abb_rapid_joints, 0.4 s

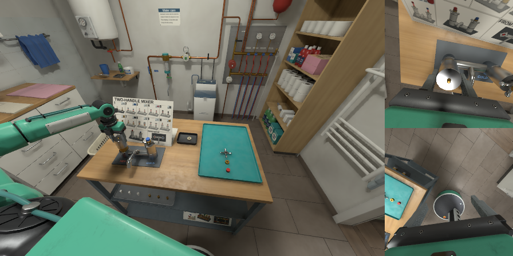R joints 100 83 -82 123 -79 104 -104, 420 -421 1142, 0 0 -100, -57 -82 0, 110. L joints 50 87 -59 99 87 -81 28, 467 595 958, 0 0 -100, 27 -96 0, 54. Torso joints 682. Base. Camera 132 30 1482, 71 26 -65, 35 -94 0
T_ROB_R: MoveAbsJ [100.0,83.0,-82.1,123.2,-79.0,104.0,-103.6], vmax, fine, tool0;
T_ROB_R: g_MoveTo 110.0;
T_ROB_L: MoveAbsJ [50.0,87.3,-59.5,99.4,86.6,-81.0,27.5], vmax, fine, tool0;
T_ROB_L: g_MoveTo 54.4;
Set_torso [681.9];
Set_base [0.0,0.0,0.0];

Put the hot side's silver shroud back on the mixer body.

T_ROB_R: MoveAbsJ [100.0,83.0,-82.1,123.1,-79.0,103.9,-103.7], vmax, fine, tool0;
T_ROB_L: MoveAbsJ [49.5,87.0,-59.8,99.1,86.3,-80.1,27.5], vmax, fine, tool0;
T_ROB_L: g_MoveTo 48.7;
